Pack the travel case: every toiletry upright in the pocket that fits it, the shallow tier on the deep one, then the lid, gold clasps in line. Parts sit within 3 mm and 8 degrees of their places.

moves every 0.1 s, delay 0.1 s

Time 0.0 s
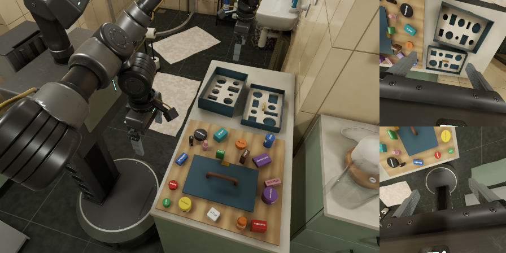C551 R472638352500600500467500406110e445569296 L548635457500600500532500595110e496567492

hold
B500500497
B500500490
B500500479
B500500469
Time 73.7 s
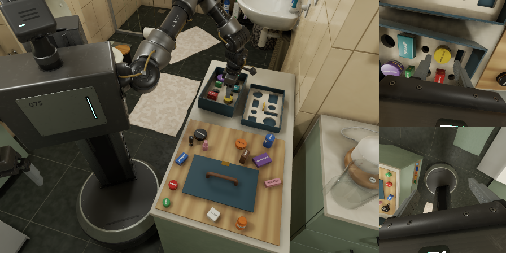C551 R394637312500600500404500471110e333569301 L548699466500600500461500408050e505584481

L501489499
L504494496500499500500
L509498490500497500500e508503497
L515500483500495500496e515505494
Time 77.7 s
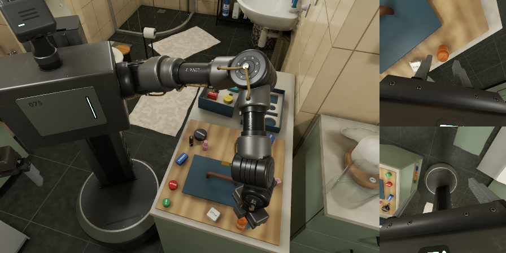C551 R394637312500600500404500471110e333569301 L544699316500600500544500410046e540597370

L501520500
L500515500
L500510500
L500505499500500500500
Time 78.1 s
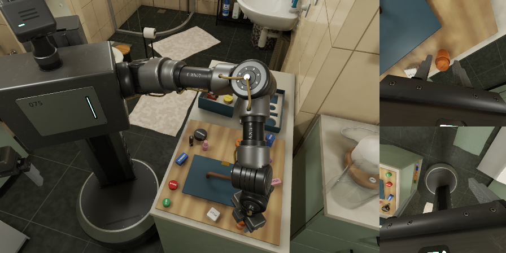C551 R394637312500600500404500471110e333569301 L544707316500600500544500410046e541601368

hold
hold
L500500500
hold
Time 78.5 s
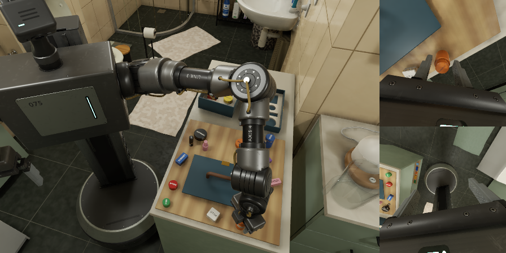C551 R394637312500600500404500471110e333569301 L544709316500600500544500410046e541602368

hold
L500500501
L500500502500500500460
L500500502500500500460
L500499501500500500460
L500499501500500500460
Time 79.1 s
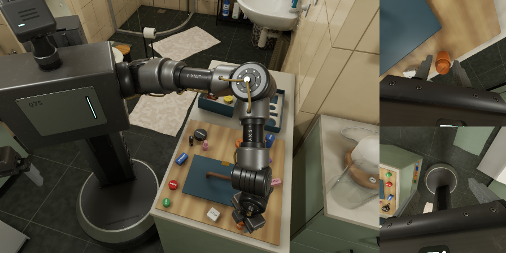C551 R394637312500600500404500471110e333569300 L545709317500600500544500410040e541602368

L500500500
hold
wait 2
L500497500
L500494500
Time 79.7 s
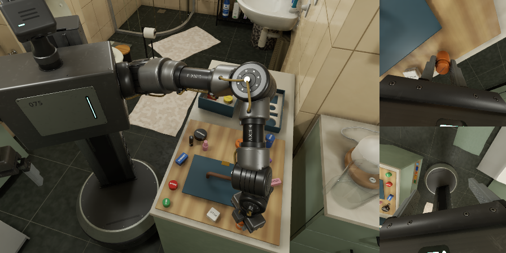C551 R394637312500600500404500471110e333569301 L545709317500600500544500410031e541602368

L499489500
L499484501
L500477501
L501473501
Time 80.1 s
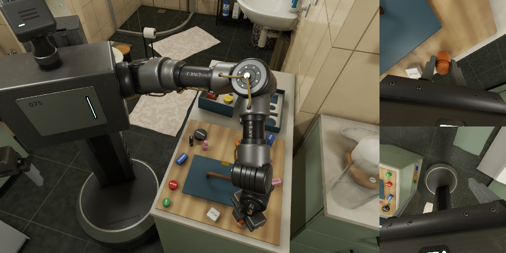C551 R394637312500600500404500471110e333569301 L545705317500600500544500410031e541600369

L502471502
L505472504501499500500e500488511
L510476509500498500500e502491515
L516481514500497500500e504492518
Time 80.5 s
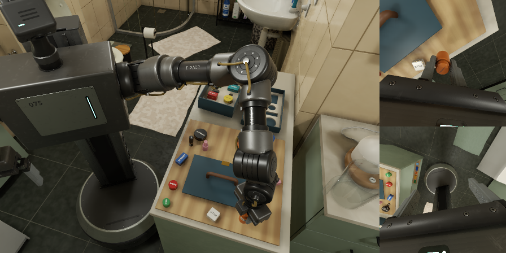C551 R394637312500600500404500471110e333569300 L546693318500600500545500410031e540594373

L524487522500496500500
L530493528501495500500
L533497534500495500500
L533498537500495500500
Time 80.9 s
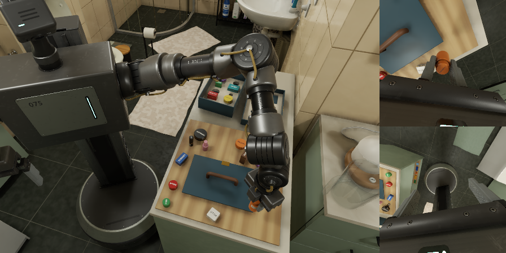C551 R394637312500600500404500471110e333569301 L553688324500600500549500413031e543592382

L532500539500495500500
L531501540501495500500
L529502542501495500500
L527502544500495499500
